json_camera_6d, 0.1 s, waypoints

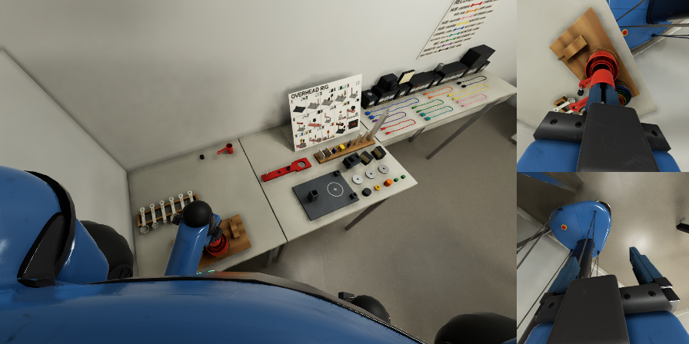R 230 420 626, 0 53 85, 98 18 -11, 94. L -161 230 735, -1 53 85, -37 78 -49, 11. Base. Head 12 58. Camera 898, 0 -53 -85
{"right": {"position": [0.230, 0.420, 0.626], "rotation": [0.208, -0.828, 0.520, 0.978, 0.176, -0.111], "gripper": 0.094}, "left": {"position": [-0.161, 0.230, 0.735], "rotation": [0.928, 0.321, -0.192, -0.373, 0.785, -0.495], "gripper": 0.011}, "base": [0.000, 0.000, 0.000], "head": [0.209, 1.011]}

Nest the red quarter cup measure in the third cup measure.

{"right": {"position": [0.230, 0.420, 0.626], "rotation": [0.208, -0.828, 0.521, 0.978, 0.176, -0.111], "gripper": 0.094}, "left": {"position": [-0.160, 0.232, 0.735], "rotation": [0.927, 0.319, -0.194, -0.374, 0.783, -0.497], "gripper": 0.020}, "base": [0.000, 0.000, -0.001], "head": [0.204, 1.004]}
